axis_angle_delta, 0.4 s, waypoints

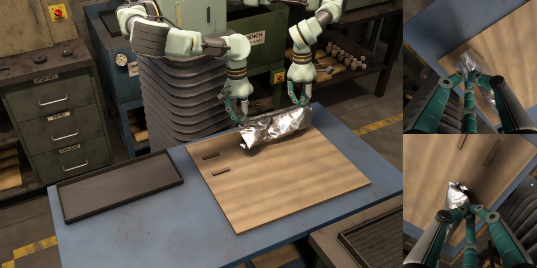R 449 -63 120, 17 -3 -99, -97 18 -17, 0, tips 0 -7 149, 5 5 150, -4 4 147. L 494 168 113, 17 -3 -98, 97 -19 17, 0, tips 0 8 148, 4 -5 148, -5 -4 149. Camera 1253 -711 921, -65 40 -64, 55 83 -4

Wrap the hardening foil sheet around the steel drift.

right position: 0.0 -0.1 0.0; rotation: -0.80 0.37 -0.47 0.2; gripper: 4.5; thumb: 0.0 3.1 -2.1; index: -3.6 -2.2 -3.6; middle: 3.2 -2.0 -3.0
left position: 0.1 0.1 0.0; rotation: 0.70 -0.02 0.72 0.2; gripper: 4.3; thumb: 0.0 -2.9 -2.0; index: -3.2 2.2 -3.2; middle: 3.4 2.1 -3.3
